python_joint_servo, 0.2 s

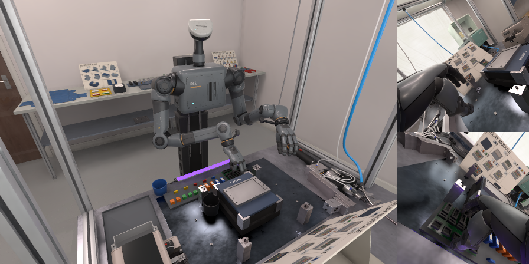R joints 12 15 -58 113 -13 -86 58, 445 28 36, 0 0 -100, 100 9 0, 69, tips 16 4 124, 28 90 124, 6 89 125, -13 41 64. L joints -4 13 -2 130 29 -60 -11, 549 205 163, 42 -20 -88, -81 35 -47, 55, tips 17 -11 124, 27 -82 125, 6 -83 125, -16 -84 121. Torso joints 673. Base. Camera 1126 -445 692, -82 33 -47, 38 92 -3
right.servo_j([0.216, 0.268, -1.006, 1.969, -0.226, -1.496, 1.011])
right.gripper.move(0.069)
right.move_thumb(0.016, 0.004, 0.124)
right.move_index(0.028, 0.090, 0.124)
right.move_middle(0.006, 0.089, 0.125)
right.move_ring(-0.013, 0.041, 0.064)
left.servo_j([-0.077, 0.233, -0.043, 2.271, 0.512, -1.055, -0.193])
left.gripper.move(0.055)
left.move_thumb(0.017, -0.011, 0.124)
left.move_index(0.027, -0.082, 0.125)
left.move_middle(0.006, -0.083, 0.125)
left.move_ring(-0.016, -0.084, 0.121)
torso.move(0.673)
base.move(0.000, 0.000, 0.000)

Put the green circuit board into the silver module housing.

right.servo_j([0.222, 0.260, -1.001, 1.988, -0.222, -1.523, 1.000])
right.gripper.move(0.054)
right.move_thumb(0.018, 0.024, 0.123)
right.move_index(0.027, 0.081, 0.125)
right.move_middle(0.006, 0.079, 0.124)
right.move_ring(-0.013, 0.041, 0.061)
left.move_index(0.027, -0.083, 0.125)
